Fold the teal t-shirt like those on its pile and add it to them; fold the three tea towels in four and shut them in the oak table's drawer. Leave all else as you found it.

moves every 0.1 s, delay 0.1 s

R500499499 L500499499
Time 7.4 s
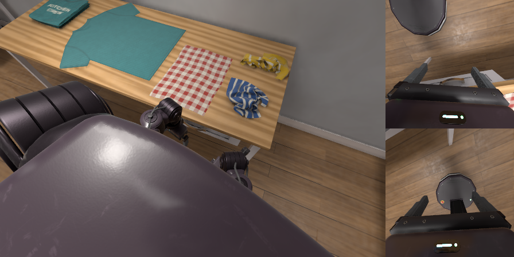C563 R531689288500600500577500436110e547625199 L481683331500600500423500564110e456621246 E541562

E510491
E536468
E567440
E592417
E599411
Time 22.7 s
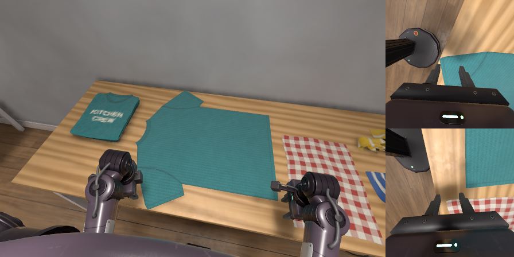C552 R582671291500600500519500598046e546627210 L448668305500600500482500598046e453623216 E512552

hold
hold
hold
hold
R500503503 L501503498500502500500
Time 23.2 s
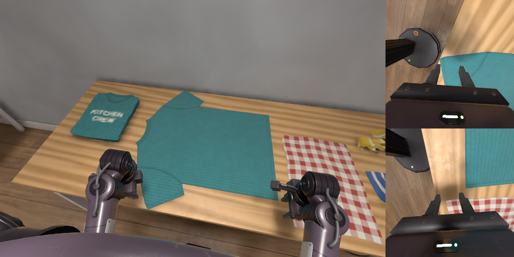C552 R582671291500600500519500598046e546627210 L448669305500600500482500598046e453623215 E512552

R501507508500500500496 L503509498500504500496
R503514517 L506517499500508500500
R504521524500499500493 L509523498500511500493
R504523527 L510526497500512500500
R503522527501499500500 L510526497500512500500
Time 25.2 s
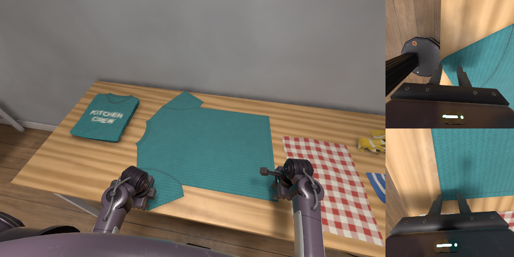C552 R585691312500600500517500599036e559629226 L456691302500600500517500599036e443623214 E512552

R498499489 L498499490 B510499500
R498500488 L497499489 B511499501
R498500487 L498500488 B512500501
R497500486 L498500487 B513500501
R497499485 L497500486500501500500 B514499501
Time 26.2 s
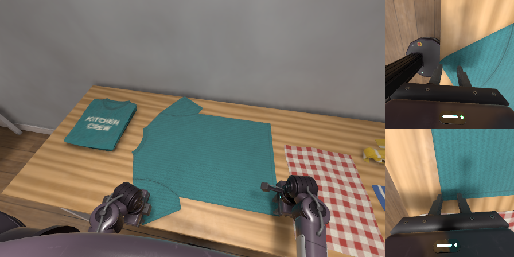C552 R582691296500600500518500598036e554628211 L453691287500600500518500598036e439615201 E512552

R496500483 L497500484 B516499501
R497500483 L497499484 B516500501
R497499483 L497500484 B516500501
R496499483 L496500485500501500500 B515499501
R497500484 L497499486 B514499501
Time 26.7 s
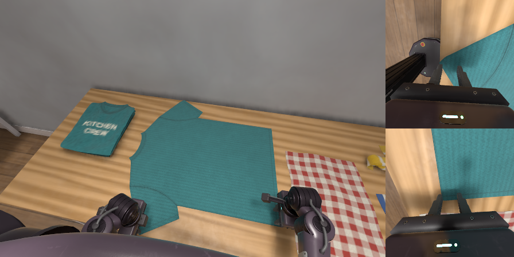C552 R581690287500600500518500598036e551626203 L452691279500600500518500598036e436610195 E512552

R498500485500501500500 L498499486 B514500501
R498500486 L497500486 B513500501
R497499487 L497500488 B512500501
R497499488 L498500489 B511499501
R498500489 L498500490 B510499501
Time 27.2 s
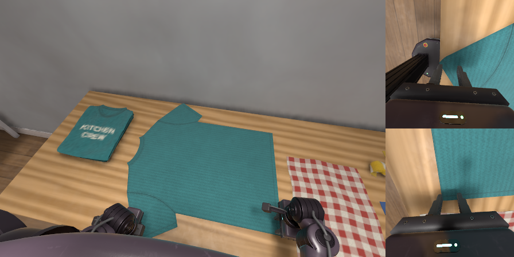C552 R580690281500600500519500598036e548624197 L450691273500600500519500598036e433605191 E512552

R499500491 L498500491 B508500501
R499500492 L499499492 B507500501
R498499494 L499499494 B506500501
R499499495 L499500496 B504500500
R499500497 L499500497 B502500500
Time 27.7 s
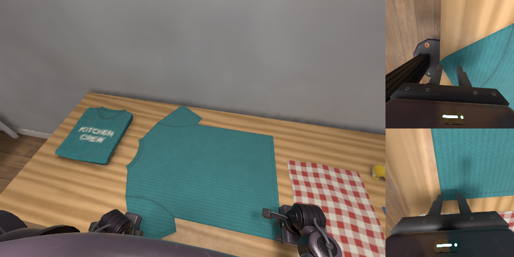C552 R579690277500600500519500598036e547622194 L450691269500600500518500598036e430602189 E512552

hold
hold
hold
hold
hold
R501506500 L500506500
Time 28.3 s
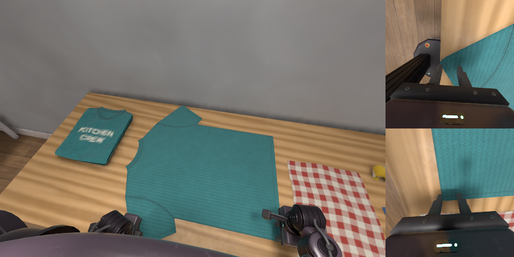C552 R579691276500600500519500598036e547622194 L450691269500600500518500598036e430602189 E512552

R502512499 L500512500
R502514499 L499514499
R502513500 L500513499
R502507500 L500508500
R501502499
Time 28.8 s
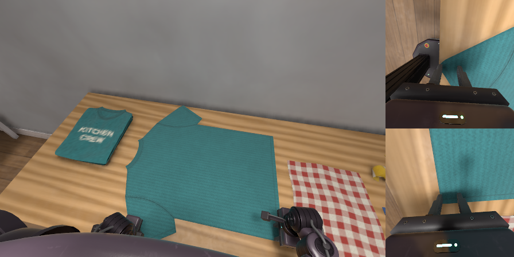C552 R580697276500600500519500598036e550623194 L449697269500600500519500598036e427603191 E512552

hold
hold
hold
R500501499 L500500499
R500502500 L500501499
R500503500
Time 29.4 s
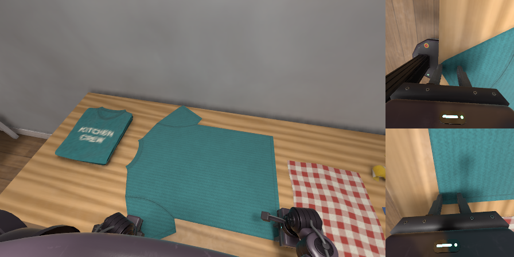C552 R580697276500600500519500598036e550623194 L449697269500600500518500598036e427603191 E512552

R500503500 L500501500
R500502499 L500501500
R500502499 L500501500
hold
R500503499500500501494 L500501500500501500494
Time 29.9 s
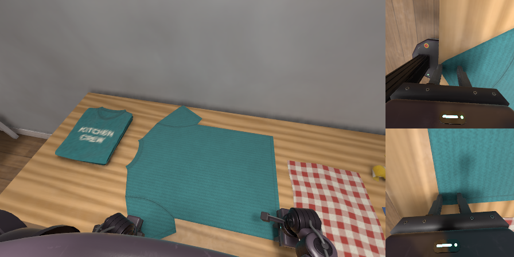C552 R580698277500600500519499598036e551623194 L449698269500600500518500598036e427604192 E512552

R500503500
R500502500 L501501501
hold
R500502499499500500500
R500503499 L500501499
